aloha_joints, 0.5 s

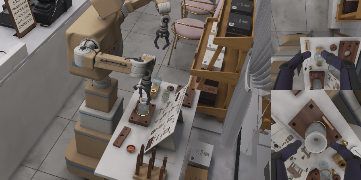R joints 90 0 -111 94 -69 -2 48, 330 -69 145, 0 0 -100, -71 70 0, 66, tips 0 -42 146, 0 41 146. L joints 114 57 -109 124 -84 11 -21, 318 349 281, 0 0 -100, 100 4 0, 21, tips 0 19 146, 0 -19 147. Torso joints 545. Base. Camera 650 -1474 1483, -20 72 -66, 95 31 5
[1.993, 0.988, -1.897, 2.171, -1.464, 0.192, -0.373, 0.17, 0.000, 0.019, 0.146, 0.000, -0.019, 0.147, 1.572, 0.005, -1.942, 1.640, -1.205, -0.040, 0.837, 0.52, 0.000, -0.042, 0.146, 0.000, 0.041, 0.146, 0.545, 0.000, 0.000, 0.000]

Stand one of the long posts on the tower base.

[1.993, 0.987, -1.897, 2.171, -1.464, 0.193, -0.372, 0.17, 0.000, 0.020, 0.146, 0.000, -0.018, 0.146, 1.769, 0.285, -1.964, 1.907, -1.163, 0.026, 0.664, 0.49, 0.000, -0.038, 0.146, 0.000, 0.037, 0.146, 0.545, 0.000, 0.000, 0.000]
